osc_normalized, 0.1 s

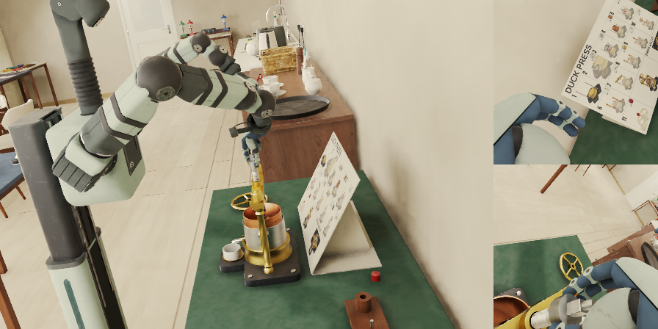R 454 0 311, 0 0 -100, -35 94 0, 24, tips 12 20 104, 20 57 105, 4 57 105, -9 35 49. L 453 370 380, 0 0 -100, -91 42 0, 44, tips 13 -11 105, 20 -67 105, 6 -68 105, -8 -34 56. Base. Camera 517 -1233 759, -6 94 -34, 99 1 -15

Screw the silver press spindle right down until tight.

[-0.001, -0.001, -0.002, 0.000, -0.001, -0.315, 0.76, 0.000, 0.000, 0.000, 0.000, 0.000, 0.000, 0.000, 0.000, 0.000, 0.000, 0.000, 0.000, 0.000, 0.000, 0.000, 0.000, 0.000, 0.000, -0.08, 0.000, 0.000, 0.000, 0.000, 0.000, 0.000, 0.000, 0.000, 0.000, 0.000, 0.000, 0.000, 0.000, 0.000, 0.000]
